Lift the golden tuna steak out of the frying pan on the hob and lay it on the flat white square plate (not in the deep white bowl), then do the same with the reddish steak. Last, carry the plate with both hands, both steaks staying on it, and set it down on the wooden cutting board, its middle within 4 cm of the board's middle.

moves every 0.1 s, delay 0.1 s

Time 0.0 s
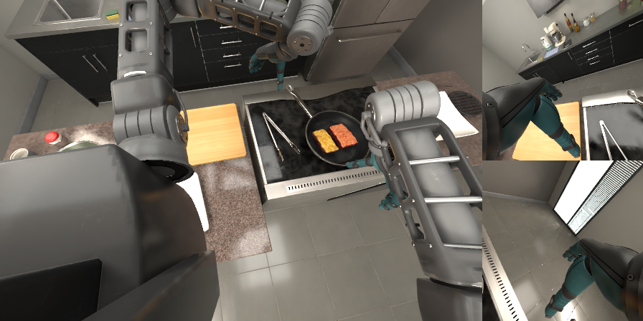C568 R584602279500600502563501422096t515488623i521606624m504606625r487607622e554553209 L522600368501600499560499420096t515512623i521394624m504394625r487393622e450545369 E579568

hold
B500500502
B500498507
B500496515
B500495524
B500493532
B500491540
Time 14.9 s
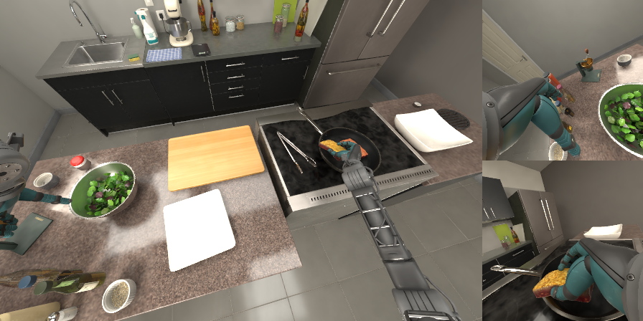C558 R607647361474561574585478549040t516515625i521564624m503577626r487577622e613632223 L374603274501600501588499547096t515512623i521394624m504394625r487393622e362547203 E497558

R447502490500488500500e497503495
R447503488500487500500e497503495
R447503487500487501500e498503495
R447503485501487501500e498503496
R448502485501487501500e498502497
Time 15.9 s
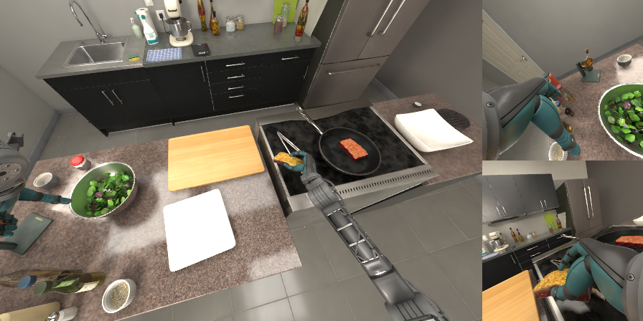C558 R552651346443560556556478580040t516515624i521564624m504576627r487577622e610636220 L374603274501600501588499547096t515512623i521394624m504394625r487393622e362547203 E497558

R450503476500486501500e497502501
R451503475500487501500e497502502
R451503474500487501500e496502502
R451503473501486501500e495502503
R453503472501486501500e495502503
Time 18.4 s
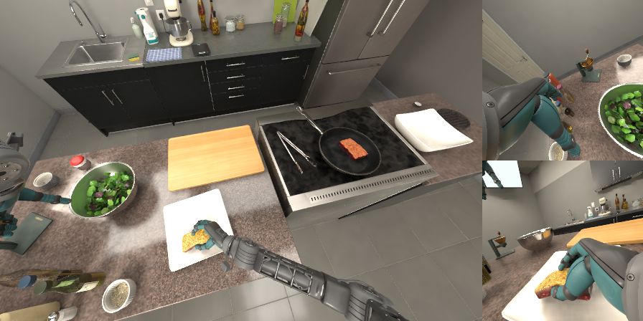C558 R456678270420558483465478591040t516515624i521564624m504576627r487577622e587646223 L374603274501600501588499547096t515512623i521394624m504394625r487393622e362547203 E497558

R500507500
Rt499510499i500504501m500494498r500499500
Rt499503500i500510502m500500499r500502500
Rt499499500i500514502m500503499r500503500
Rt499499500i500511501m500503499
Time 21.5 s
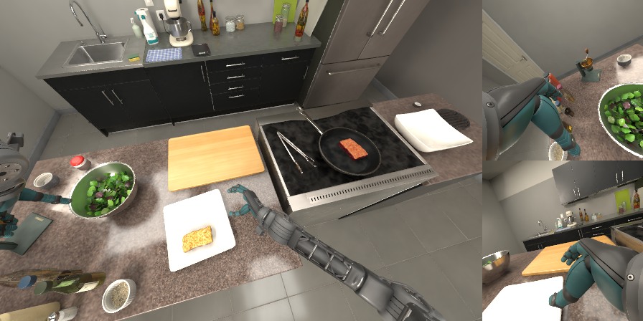C558 R493660303420559509495478597074t515502624i521591626m504592625r488592621e607637223 L374603274501600501588499547096t515512623i521394624m504394625r487393622e362547203 E497558

R546488532500511500500e518487499
R547489531500511500500
R548490530500511499500
R549493528499512499500
R550494527499512499500
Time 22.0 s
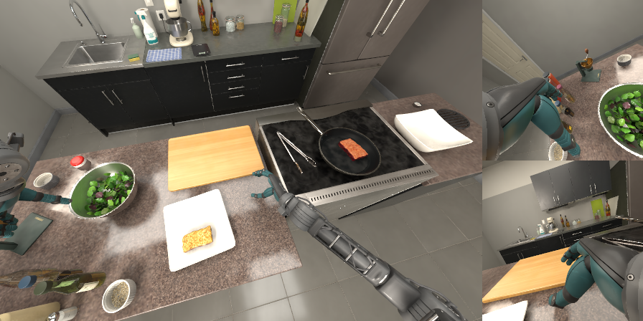C558 R517655320423559524514478597074t515502624i521591626m504592625r488592621e616631222 L374603274501600501588499547096t515512623i521394624m504394625r487393622e362547203 E497558

R551495526500512500500
R551495525500511500500
R551496523500511499500e512489496
R552495523500512499500e512489496
R554495521500512499500
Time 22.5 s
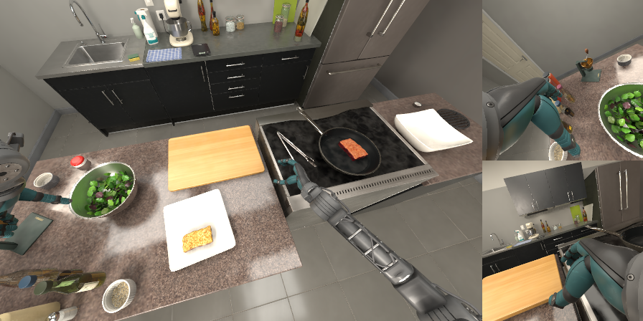C558 R544652333430560539533479592074t515502624i521591626m504592625r488592621e622626219 L374603274501600501588499547096t515512623i521394624m504394625r487393622e362547203 E497558

R554496519500512500500
R554496518500511500500
R554496517500511499500
R554495516500512499500e508491497
R554496514500512499500
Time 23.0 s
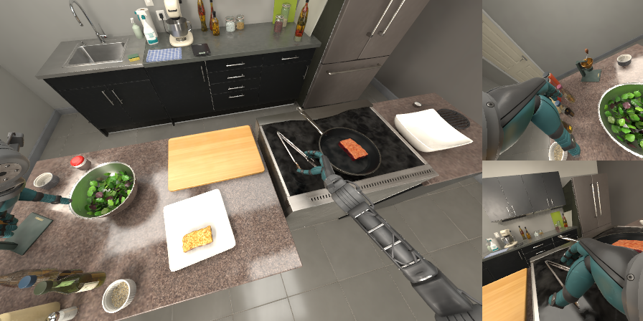C558 R572649344439560552550479584074t515502624i521591626m504592625r488592621e627621217 L374603274501600501588499547096t515512623i521394624m504394625r487393622e362547203 E497558

R555495513500511499500
R555495511500511500500
R556495510500512500500
R556496508500512499500i500501500r500501500e506492499
R556495508500511499500e507490500
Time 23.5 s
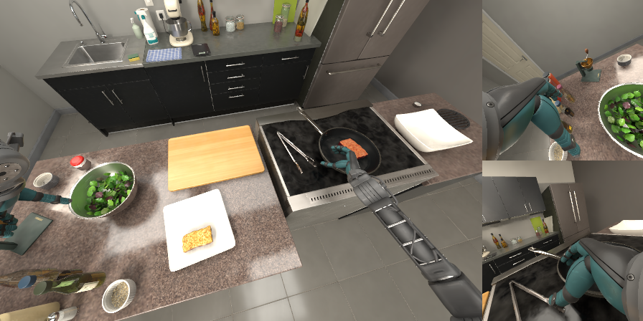C558 R600647350451560563566479572074t515502624i521591626m504592625r488592621e630616215 L374603274501600501588499547096t515512623i521394624m504394625r487393622e362547203 E497558

R556495507500511499500t500497501i500503500m500502500r500503500
R556496505499511500500
R556497503499511499500t500495500i500504500m500504500r500504500
R557495503500511499500
R556496502500511499500t500496500i500504500m500505500r500504500e504492503
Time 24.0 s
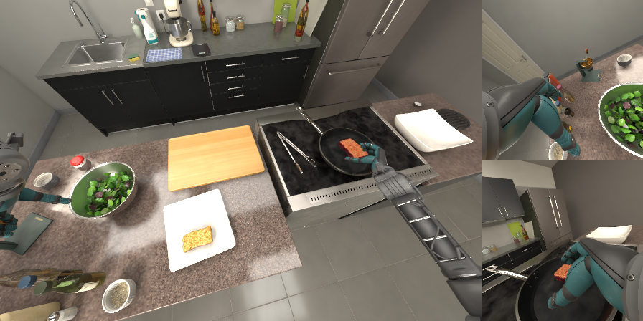C558 R630644354465561570578478558082t515498625i521595626m504595626r488596621e633612215 L374603274501600501588499547096t515512623i521394624m504394625r487393622e362547203 E497558

R553496501500510500500
R548496501500509499500t500498500i500502500r500503500
R535497501500507499500
R522499501500505500500
R511499500
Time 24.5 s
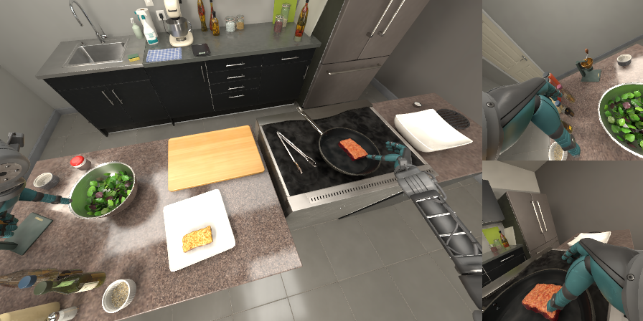C558 R653643355476562575586477546089t514495625i521599626m504599626r488600622e635609217 L374603274501600501588499547096t515512623i521394624m504394625r487393622e362547203 E497558

R504500500500501500500
R500500500
hold
R499501501
R497505506
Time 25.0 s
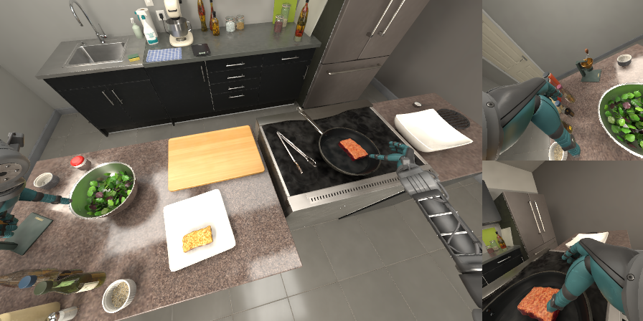C558 R655643355477561575587478545089t514495625i521599626m504599626r488600622e635609218 L374603274501600501588499547096t515512623i521394624m504394625r487393622e362547203 E497558

R493511513t501499500i500501500m500501500r500501500
R488520523
R484527531i500501500m500502500
R482531535t500499500
R482530533
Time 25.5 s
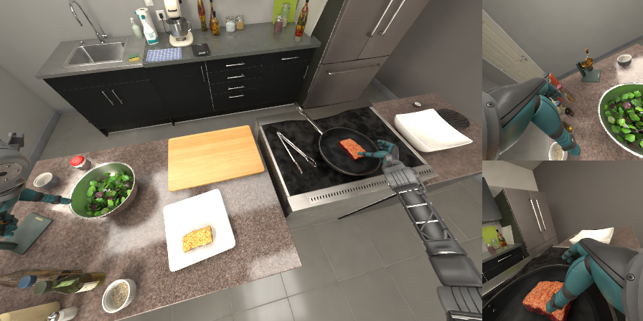C558 R650652365477561575587478545092t515493625i521600626m504600626r488601622e629616227 L374603274501600501588499547096t515512623i521394624m504394625r487393622e362547203 E497558

R486527525
R490524517
R495521509
R498518504
R500513501
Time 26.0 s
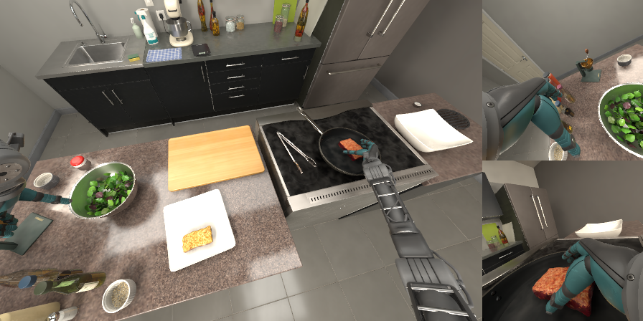C558 R644665375477561575587478545093t515493624i521600626m504601626r488601622e616623241 L374603274501600501588499547096t515512623i521394624m504394625r487393622e362547203 E497558

R500509500
hold
R500503500
Rt498505500i500495500m500495500r500494500
Rt497511500i500489500m500489500r500488500
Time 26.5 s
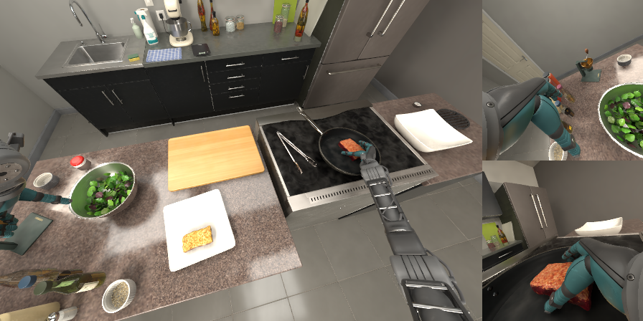C558 R644667375477561575587478545093t518492625i521600626m504601626r488601622e613624242 L374603274501600501588499547096t515512623i521394624m504394625r487393622e362547203 E497558

R500502499t497511500i500490500m500489500r500488500
Rt497510500i500491500m500489500r500488500
Rt498510500i500490500m500488500r500488500
Rt498511500i500490500m499488500r500489500
Rt498500500i500500499m499496500r500497500
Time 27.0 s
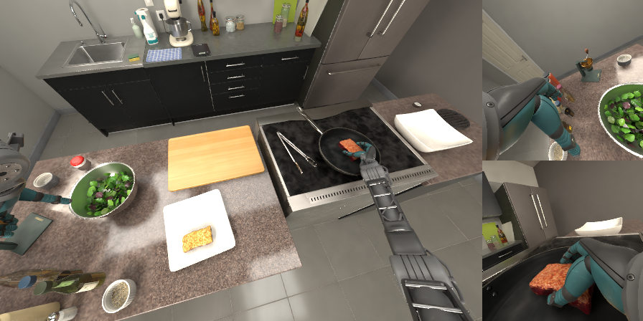C558 R645667375477561576587478545067t517503625i521584626m505587626r488585622e613624242 L374603274501600501588499547096t515512623i521394624m504394625r487393622e362547203 E497558

R499496499t499506500i500500499m500499499r500497500
R499490499t499512500i499498500m500497499r500497500e509494496
R500480500t499516500i499495500m500495499
R500469501
R494463498t500513500i500497500r500495500
